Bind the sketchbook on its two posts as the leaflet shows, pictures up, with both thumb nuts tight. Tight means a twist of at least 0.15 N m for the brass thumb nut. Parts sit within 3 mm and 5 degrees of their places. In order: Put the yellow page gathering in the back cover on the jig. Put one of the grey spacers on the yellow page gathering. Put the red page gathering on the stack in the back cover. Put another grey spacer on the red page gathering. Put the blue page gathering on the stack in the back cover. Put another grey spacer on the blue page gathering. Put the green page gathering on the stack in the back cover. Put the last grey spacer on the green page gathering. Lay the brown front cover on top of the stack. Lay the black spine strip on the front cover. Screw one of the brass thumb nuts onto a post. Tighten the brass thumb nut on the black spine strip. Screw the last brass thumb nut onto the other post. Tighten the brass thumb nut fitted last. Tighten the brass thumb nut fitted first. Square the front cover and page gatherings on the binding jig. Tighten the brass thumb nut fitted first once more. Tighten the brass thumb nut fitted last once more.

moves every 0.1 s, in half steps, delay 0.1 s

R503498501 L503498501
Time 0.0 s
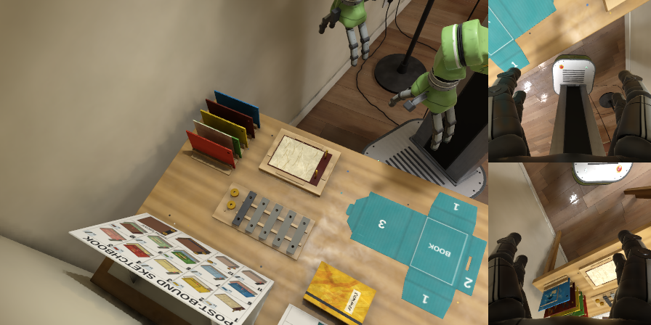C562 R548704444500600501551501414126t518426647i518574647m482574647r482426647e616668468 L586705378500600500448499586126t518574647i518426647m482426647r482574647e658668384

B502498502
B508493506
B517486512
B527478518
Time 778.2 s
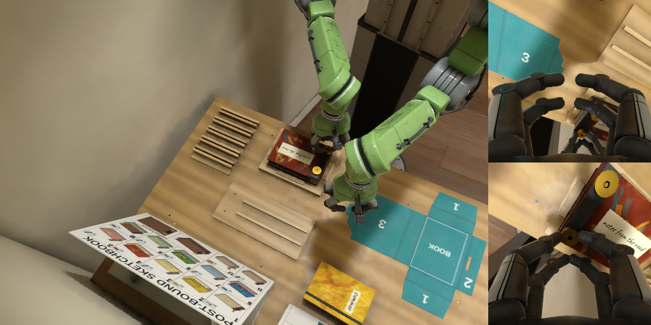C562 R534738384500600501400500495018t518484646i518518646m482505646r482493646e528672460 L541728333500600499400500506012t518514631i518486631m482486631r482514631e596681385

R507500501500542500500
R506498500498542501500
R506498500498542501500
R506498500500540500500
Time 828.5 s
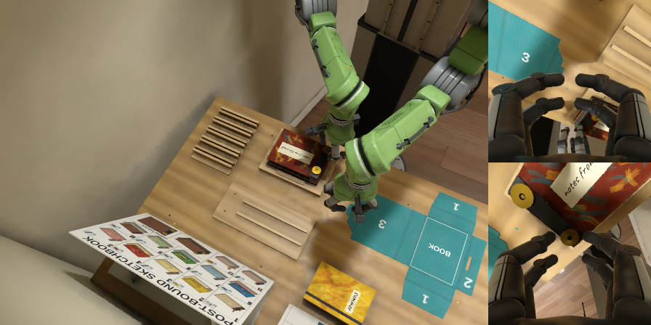C562 R539739381500600499465501594036t519474647i518526647m482525646r482474646e529680456 L541728333500600499400500506012t518514631i518486631m482486631r482514631e596680385

R493500514500406500500
R492500512502406499500
R491498510502406499500
R490498508500406500500
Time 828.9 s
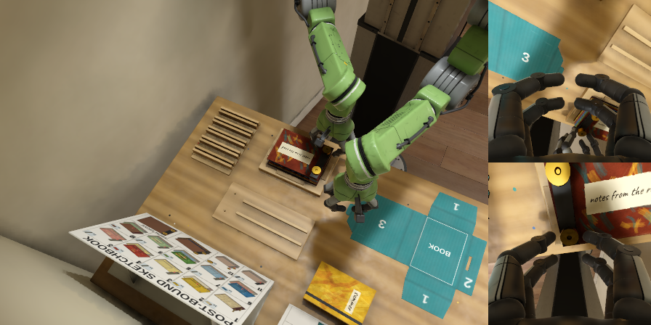C562 R537739384501600500415500553036t519474647i518526647m482525646r482474646e528678459 L541728333500600499400500506012t518514631i518486631m482486631r482514631e596680385

R488498507500406500500
R487500505500406500500
R487500501500406500500
R489500500500416500500
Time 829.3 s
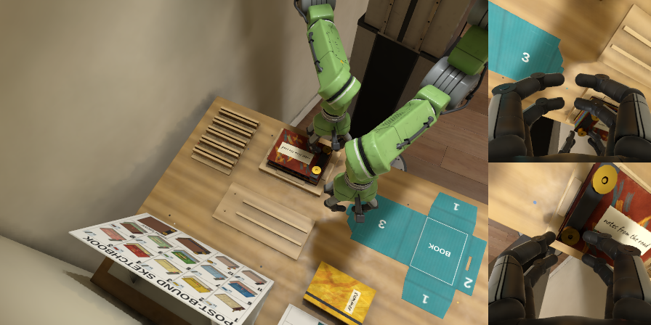C562 R534739385501600501401501489036t519474647i518526647m482525646r482474646e528676460 L541728333500600499400500506012t518514631i518486631m482486631r482514631e596680385

R491500499500434500500
R496500500500458500500
R498500501500480500500
hold
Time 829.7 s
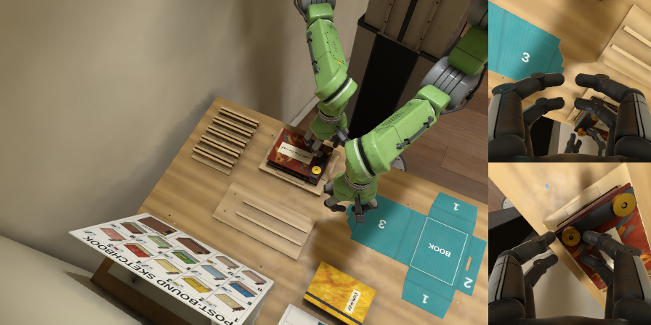C562 R532739384500600501413501450036t519474647i518526647m482525646r482474646e529675460 L541728333500600499400500506012t518514631i518486631m482486631r482514631e596680385

hold
hold
R500500500
R499500498
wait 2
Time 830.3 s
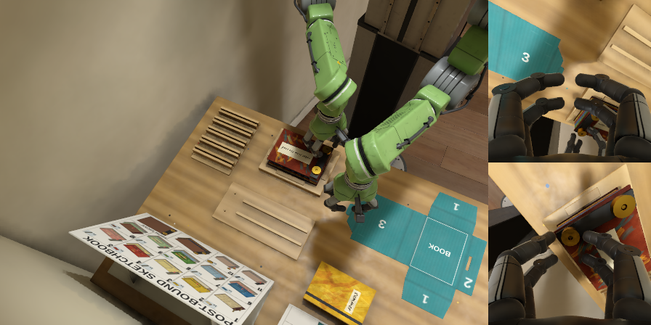C562 R532739383500600501414501449036t519474647i518526647m482525646r482474646e529675460 L541728333500600499400500506012t518514631i518486631m482486631r482514631e596680385

hold
hold
hold
R503500503
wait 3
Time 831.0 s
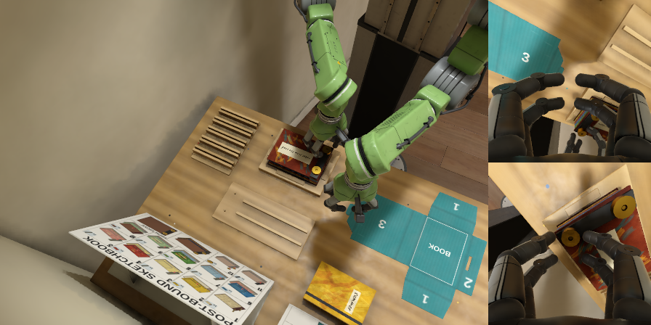C562 R532739384500600501414501450036t519474647i518526647m482525646r482474646e529675460 L541728333500600499400500506012t518514631i518486631m482486631r482514631e596680385

Rt500505500i500495500m500496500r500504500
hold
Rt500505500i500495500m500496500r500504500
Rt500505500i500495500m500496500r500504500
Rt500505500i500495500m500496500r500504500
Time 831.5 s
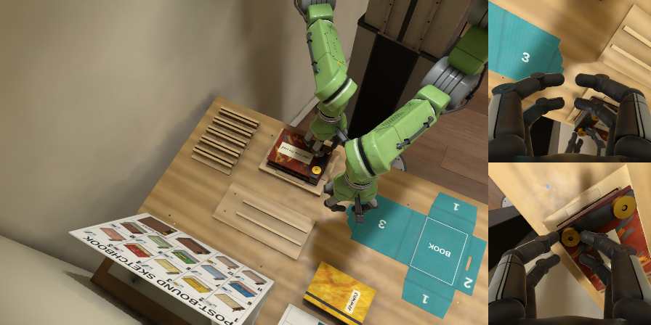C562 R532739383500600501414501449025t519480647i518521647m482521646r482478646e529675460 L541728333500600499400500506012t518514631i518486631m482486631r482514631e596680385

Rt500505500i500500499m500496500r500504500
R501500502t500505500m500496500r500504500
Rt500499500i500501500m500496501r500504501
R501500502500506500500m500496500r500504500
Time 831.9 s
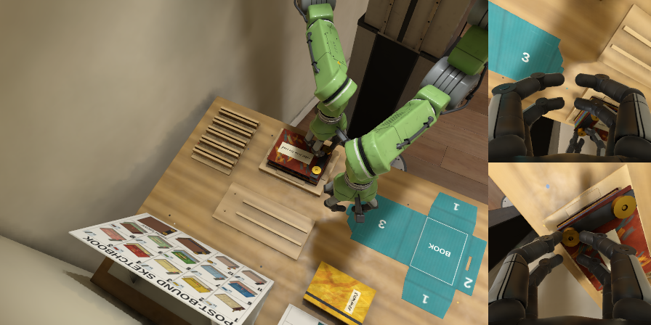C562 R532739384500600501414501449020t519485647i518520646m482517646r482483646e529675460 L541728333500600499400500506012t518514631i518486631m482486631r482514631e596680385

R503500501500516500500i500501500m500495500r500505500
R505498502500530500500m500494500r500505500
R506498504500542500500m500495500r500505500
R509498505500550500500m500495500r500505500
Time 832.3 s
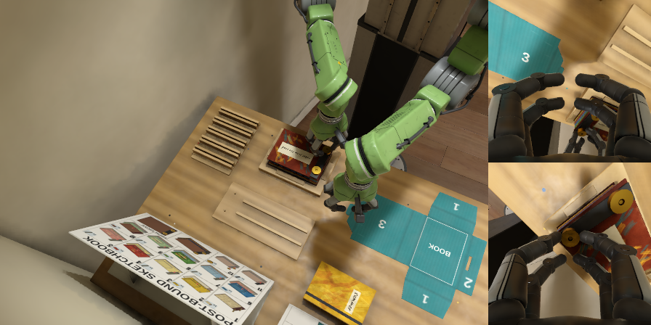C562 R533739384501600501407501463022t519483647i518521646m482511647r482488647e529675460 L541728333500600499400500506012t518514631i518486631m482486631r482514631e596680385

R510500504500554500500m500494500r500505500
R510500502498554501500r500505500
R509500501498554501500t500503499i500497499m500497498r500502498
R508498499500554500500t500506498i500492498m500493496r500507496
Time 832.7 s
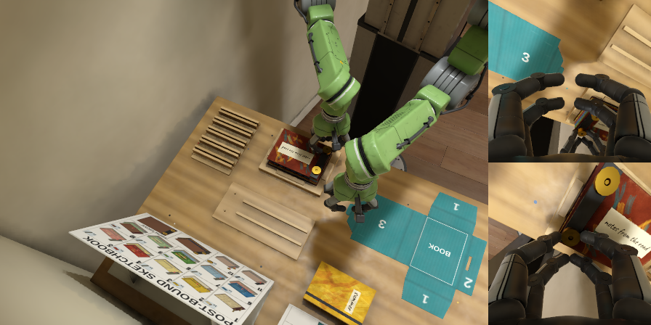C562 R535739384501600500400501500024t519482647i518522646m482506647r482493647e528677460 L541728333500600499400500506012t518514631i518486631m482486631r482514631e596680385

R508498499500554500500t500508497i500489497m500491495r500509495
R508498499500554500500
R508498499500554500500
R507498497500554500500
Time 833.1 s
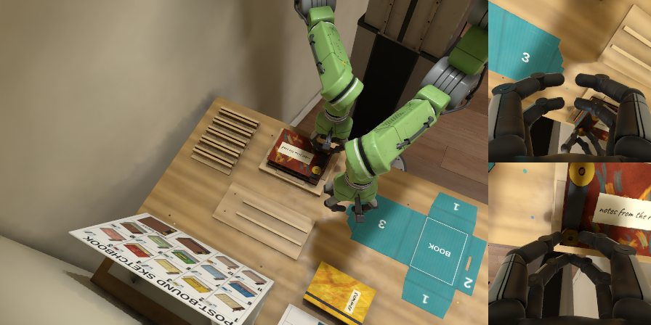C562 R536739384501600500407501537019t519484646i518519646m482505646r482493646e528678460 L541728333500600499400500506012t518514631i518486631m482486631r482514631e596680385

R509498496500554500500
R508498494500554500500
R507498495498554501500
R507498495498554501500
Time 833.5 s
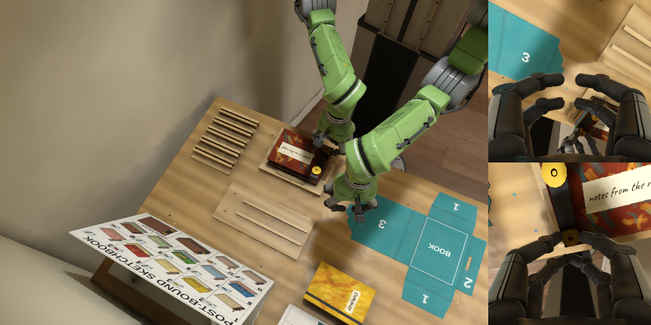C562 R538739383501600500428500569019t519484646i518519646m482505646r482493646e529679458 L541728333500600499400500506012t518514631i518486631m482486631r482514631e596680385

R507498495500554500500
R505498496500554500500
R503498497500554500500
R502496495500554500500
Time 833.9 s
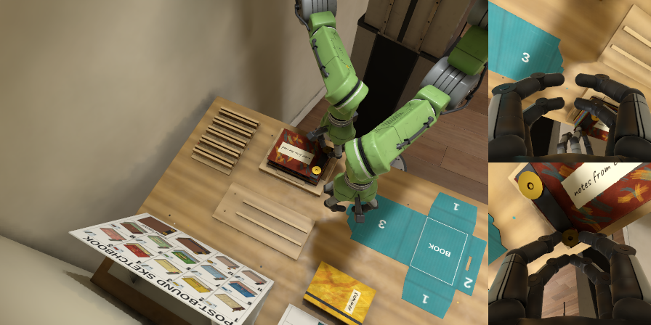C562 R539739381500600500459501591019t519484646i518519646m482505646r482493646e529680457 L541728333500600499400500506012t518514631i518486631m482486631r482514631e596680385

R502498495500554500500
R502500495500554500500
R501500493499556503500
R500500494501554502500
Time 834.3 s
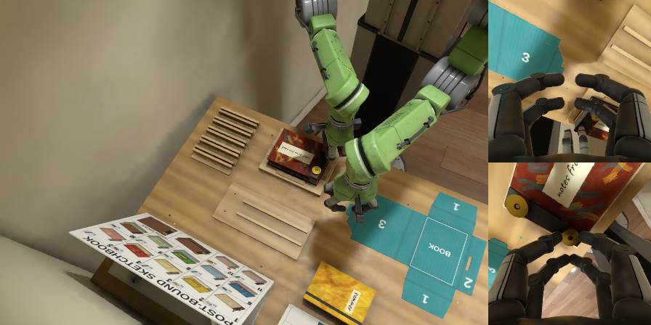C562 R540739379500600500496500600019t519484646i518519646m482505646r482493646e529681455 L541728333500600499400500506012t518514631i518486631m482486631r482514631e596680385

R500500494500554500500
R498500494500554500500
R498500494498554501500
R496500495498554501500
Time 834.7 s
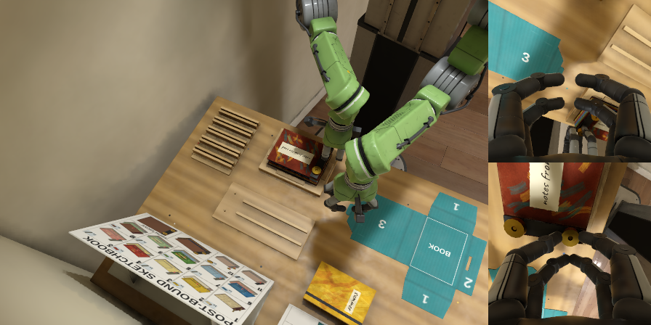C562 R540740377500600500534500594019t519484646i518519646m482505646r482493646e529682453 L541728333500600499400500506012t518514631i518486631m482486631r482514631e596680385

R496500495500554500500
R494498496500554500500
R494498496500554500500
R493498499500554500500
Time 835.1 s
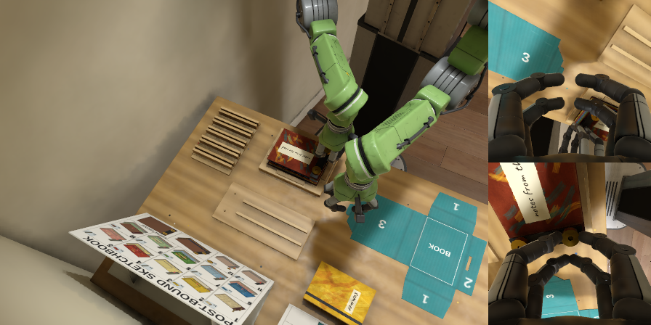C562 R538739376499600499567501574019t519484646i518519646m482505646r482493646e529683452 L541728333500600499400500506012t518514631i518486631m482486631r482514631e596680385

R493498499500554500500
R495498498500554500500
R495498498500554500500
R493498499500554500500
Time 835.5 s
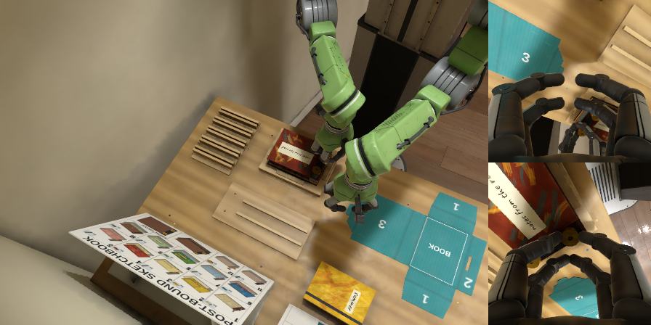C562 R537739374499600500590501543019t519484646i518519646m482505646r482493646e529683451 L541728333500600499400500506012t518514631i518486631m482486631r482514631e596680385

R492500501498554501500
R494500500499554503500
R494500500501554502500
R494498502500548500500
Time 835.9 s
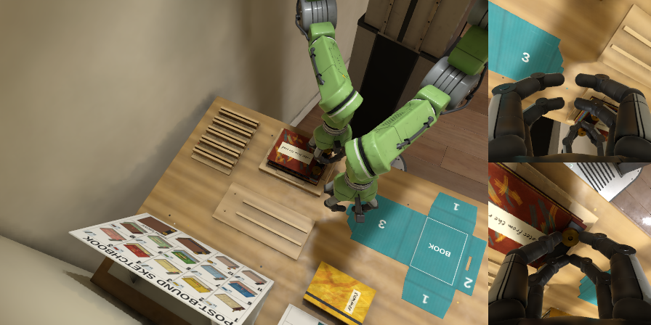C562 R535740374499600500600501506019t519484646i518519646m482505646r482493646e529684451 L541728333500600499400500506012t518514631i518486631m482486631r482514631e596680385

R494498502500538500500
R496500502500524500500
hold
hold
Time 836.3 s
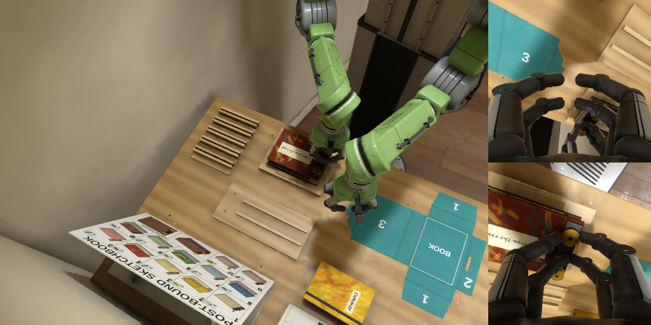C562 R534740374499600500598501483019t519484646i518519646m482505646r482493646e529685451 L541728333500600499400500506012t518514631i518486631m482486631r482514631e596680385

R501498502500500500500
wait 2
R499498503500508500500
R499498503500514500500
R496496502498524501500
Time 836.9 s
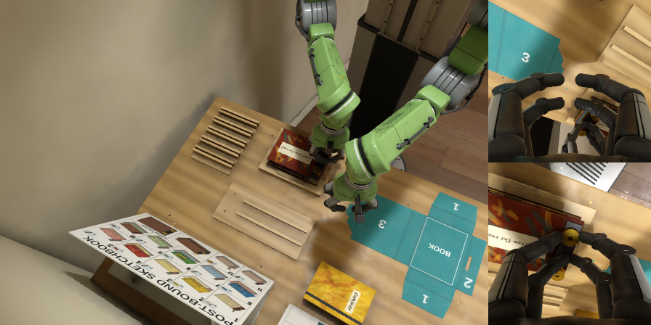C562 R534740374499600501598501481019t519484646i518519646m482505646r482493646e529685451 L541728333500600499400500506012t518514631i518486631m482486631r482514631e596680385

R494496502498530501500
R495498504500534500500
R498498505500532500500
R498498505500526500500
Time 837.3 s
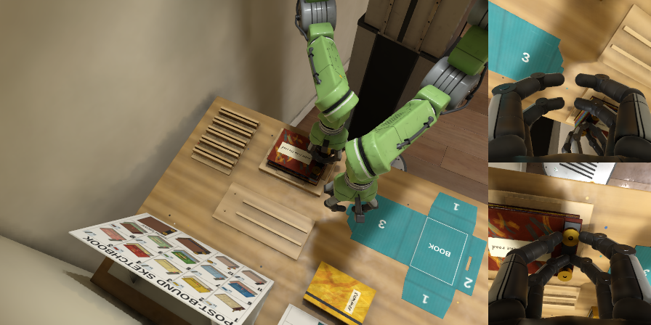C562 R533739374499600500593501462019t519484646i518519646m482505646r482493646e529685451 L541728333500600499400500506012t518514631i518486631m482486631r482514631e596680385

R500498504500520500500
hold
R501498502500504500500
hold
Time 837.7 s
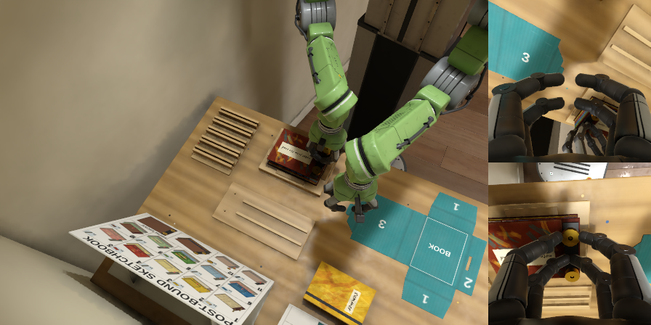C562 R532739374499600500586501449019t519484646i518519646m482505646r482493646e529685452 L541728333500600499400500506012t518514631i518486631m482486631r482514631e596680385

hold
R501498502500506500500
R499498503500514500500
R499498503500524500500
R498498505500530500500
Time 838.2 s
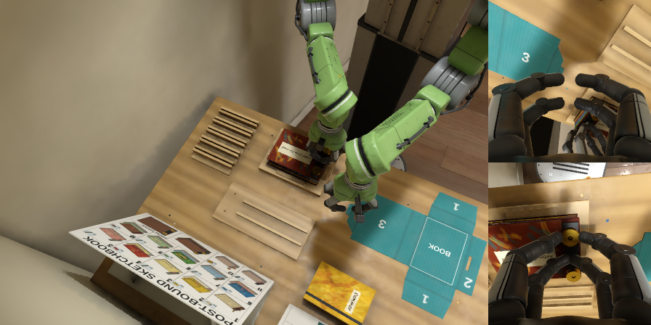C562 R532739375499600500584501445019t519484646i518519646m482505646r482493646e529685452 L541728333500600499400500506012t518514631i518486631m482486631r482514631e596680385

R498498505500534500500
R497498508500534500500
R498498505500528500500
R500498504500520500500
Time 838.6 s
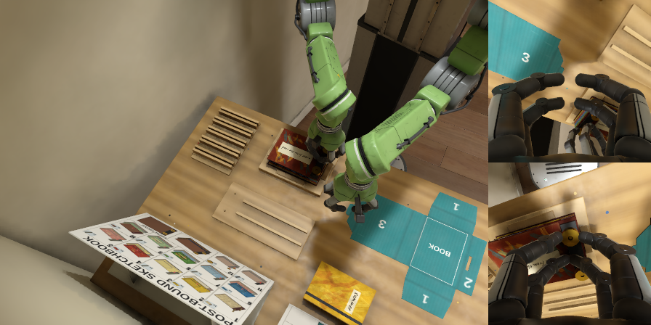C562 R531739375499600501569501428019t519484646i518519646m482505646r482493646e529686453 L541728333500600499400500506012t518514631i518486631m482486631r482514631e596680385

hold
hold
hold
R501498502500506500500
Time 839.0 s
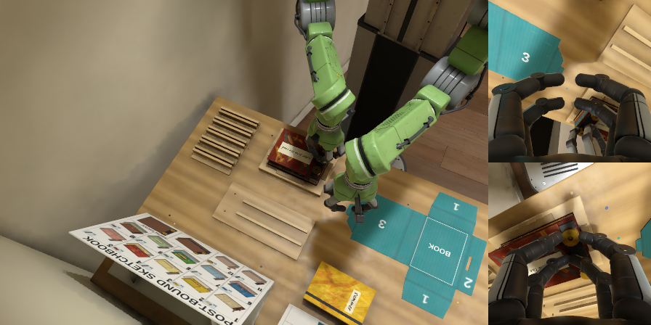C562 R531739376499600501562501422019t519484646i518519646m482505646r482493646e529686453 L541728333500600499400500506012t518514631i518486631m482486631r482514631e596680385

R500498504500514500500
R499498507500524500500
R499500507500530500500
R499500507500534500500
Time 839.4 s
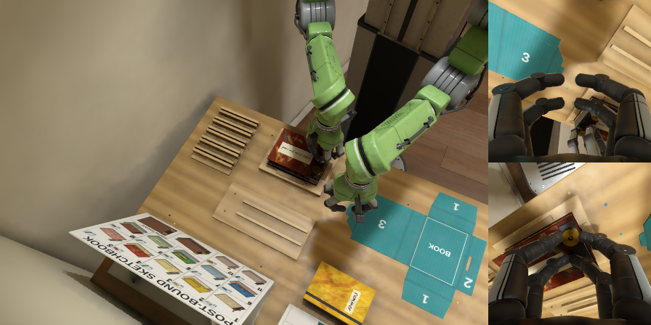C562 R530739376499600501553501415019t519484646i518519646m482505646r482493646e529686453 L541728333500600499400500506012t518514631i518486631m482486631r482514631e596680385

R499500507500534500500
R500498504500528500500
R500498504500520500500
R499498503500510500500
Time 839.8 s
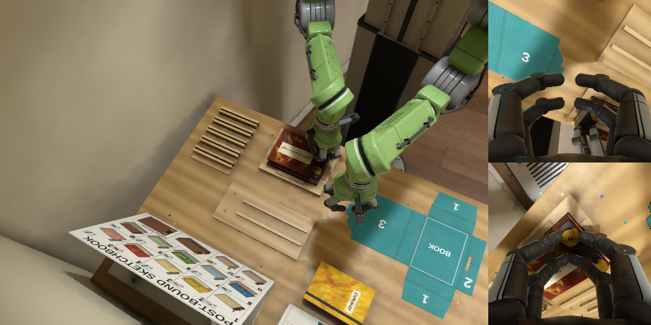C562 R530739377499600501534501406019t519484646i518519646m482505646r482493646e529686454 L541728333500600499400500506012t518514631i518486631m482486631r482514631e596680385

hold
Rt500506499i499491497
hold
R501500502500502500500
R501500502500508500500
R500500504500514500500
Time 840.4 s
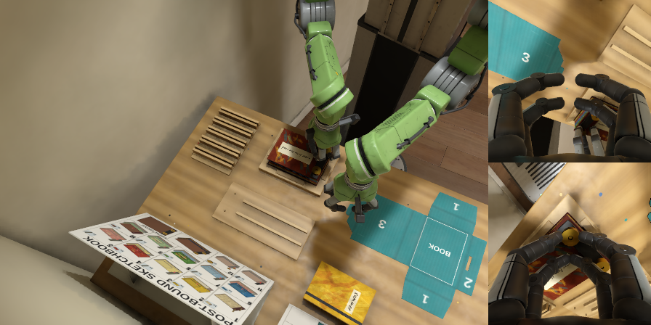C562 R530739377500600501530501405019t519484647i518519646m482505646r482493646e529686454 L541728333500600499400500506012t518514631i518486631m482486631r482514631e596680385

R500500504500522500500
R500502506500530500500
R500502506498534501500
R501500508498532501500t500506497i500492498m500492497r500509497
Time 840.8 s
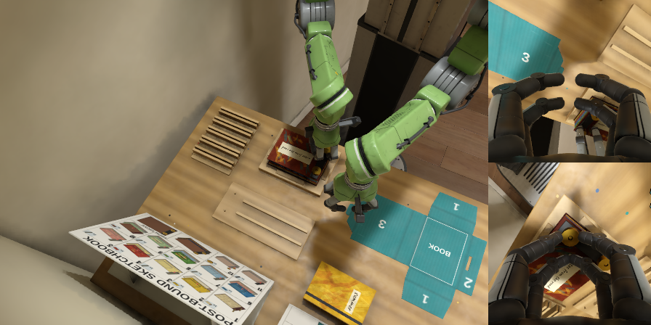C562 R529740378500600501516501401016t519486647i518517645m482504645r482495645e529686455 L541728333500600499400500506012t518514631i518486631m482486631r482514631e596680385

R500500506500526500500m500492497
R500500504500520500500t500505498
R502498504500512500500
Rm500491496
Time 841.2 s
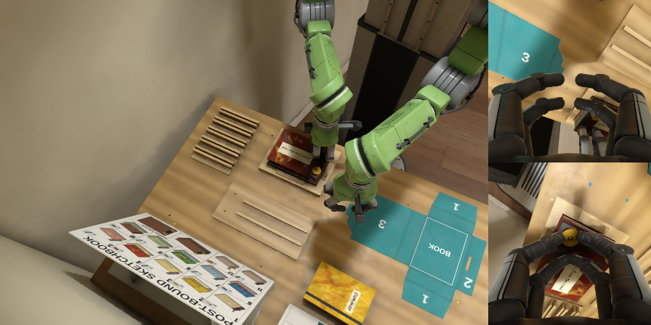C562 R529740379500600501497501400013t519487646i518516645m482504646r482496645e529687456 L541728333500600499400500506012t518514631i518486631m482486631r482514631e596680385

R501500502
hold
Rt500504498i500495498m500493497r500506497
Rt500501499i500498499m500498499r500502499
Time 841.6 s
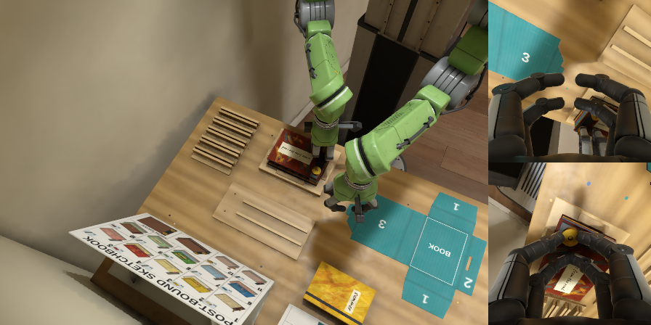C562 R529740379500600501495501400013t519487646i518516645m482504646r482496646e529687456 L541728333500600499400500506012t518514631i518486631m482486631r482514631e596680385

Rt500499500i500501500m500501500r500499500
Rt500498500i500501500m500502500r500498500
Rt500498500i500502500m500502500r500498500
Rt500497500i500503500m500504500r500496500
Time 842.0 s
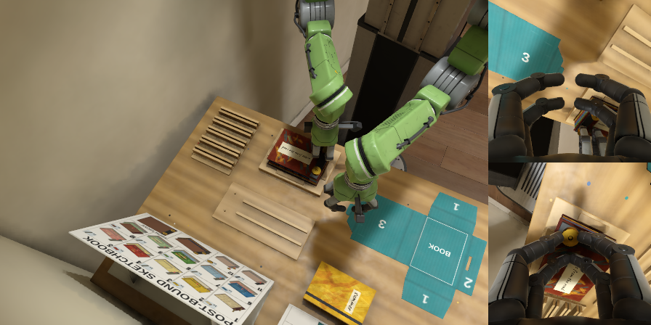C562 R529740379500600501495501400016t519486646i518517645m482506646r482494646e529687456 L541728333500600499400500506012t518514631i518486631m482486631r482514631e596680385

Rt500494500i500506500m500509500r500491500
Rt500489501i500511501m500518501r500483501
Rt500491501i500509501
Rt500496501
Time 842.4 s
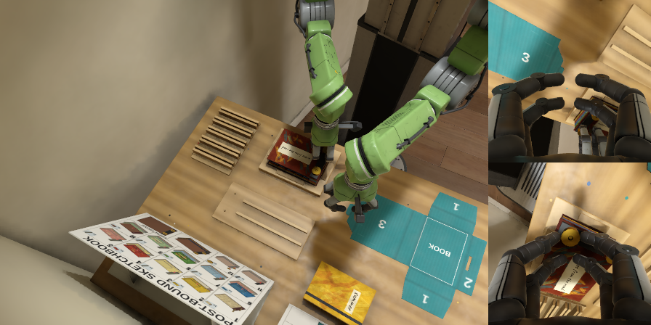C562 R529740379500600501495501400029t519479646i518523646m482515646r482485646e529687456 L541728333500600499400500506012t518514631i518486631m482486631r482514631e596680385

Rr500496500
Ri500503501r500498500
R501498502500496500500
R500498500500482500500i500503501
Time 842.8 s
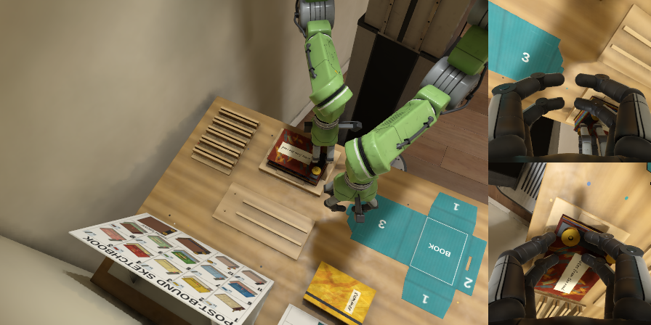C562 R529740379500600501495501400037t519475647i518528646m482525647r482475647e529687456 L541728333500600499400500506012t518514631i518486631m482486631r482514631e596680385

R500496496500460500500
R502496490500434500500
R505498487500416500500i500499500
R508498488500406500500i500497500
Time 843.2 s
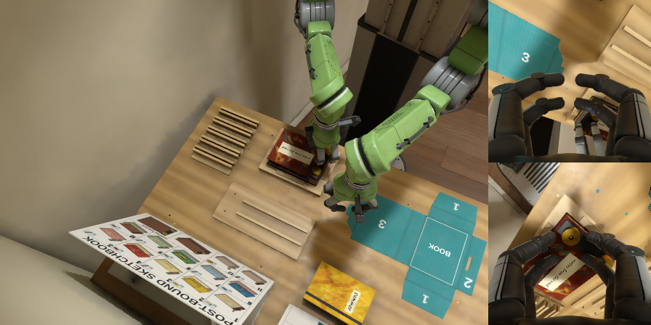C562 R530739377500600501529501404040t519475647i518530647m482525647r482475647e529686455 L541728333500600499400500506012t518514631i518486631m482486631r482514631e596680385

R509498490500404500500i500495500
R510498492500404500500
R512498493500404500500
R514500492500402500500
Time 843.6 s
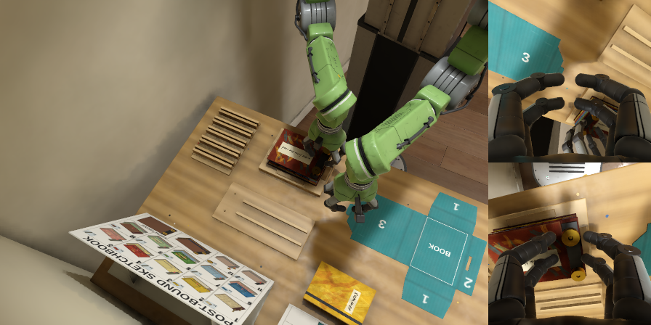C562 R532739374499600501583501444035t519475647i518526647m482525647r482475647e529685452 L541728333500600499400500506012t518514631i518486631m482486631r482514631e596680385

R515500494500402500500
R514498498500404500500
R516496502500404500500
R515498505499404498500
